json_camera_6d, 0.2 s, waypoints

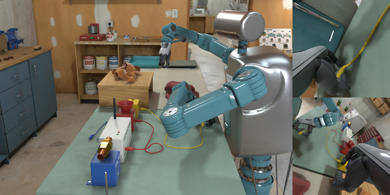R 103 -159 1584, 1 95 31, -41 29 -87, 12, tips 17 27 106, 18 66 108, 6 43 74. L 272 137 1402, 7 79 61, -98 -5 17, 13, tips 17 -27 106, 18 -67 107, 7 -43 74. Camera 570, 0 -95 -32
{"right": {"position": [0.103, -0.159, 1.584], "rotation": [0.913, 0.122, -0.390, -0.409, 0.285, -0.867], "gripper": 0.012, "thumb": [0.017, 0.027, 0.106], "index": [0.018, 0.066, 0.108], "middle": [0.006, 0.043, 0.074]}, "left": {"position": [0.272, 0.137, 1.402], "rotation": [-0.161, 0.613, -0.773, -0.985, -0.048, 0.167], "gripper": 0.013, "thumb": [0.017, -0.027, 0.106], "index": [0.018, -0.067, 0.107], "middle": [0.007, -0.043, 0.074]}}

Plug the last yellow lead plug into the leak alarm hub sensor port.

{"right": {"position": [0.102, -0.159, 1.584], "rotation": [0.913, 0.122, -0.390, -0.409, 0.285, -0.867], "gripper": 0.012, "thumb": [0.017, 0.027, 0.107], "index": [0.018, 0.066, 0.108], "middle": [0.006, 0.043, 0.074]}, "left": {"position": [0.272, 0.136, 1.402], "rotation": [-0.162, 0.613, -0.774, -0.985, -0.049, 0.167], "gripper": 0.005, "thumb": [0.018, -0.032, 0.106], "index": [0.019, -0.059, 0.107], "middle": [0.007, -0.043, 0.074]}}
